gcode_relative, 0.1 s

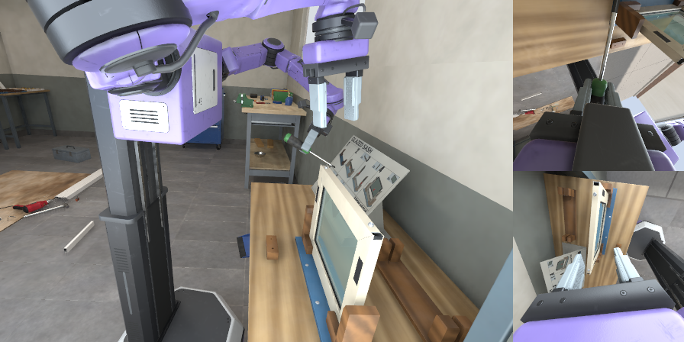R 436 -208 430, 18 6 -98, -88 -44 -19, 55. L 421 185 257, -39 -49 -78, 6 -86 51, 28. Base. Camera 353 -678 496, -11 92 -37, 99 13 5

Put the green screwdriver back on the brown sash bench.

T1 G91 G1 X1.0 Y-21.2 Z-5.1 A-0.2 B1.9 C-3.0 S55.2
T2 G91 G1 X-2.0 Y1.8 Z-9.7 A0.6 B-1.7 C-3.6 S0.0
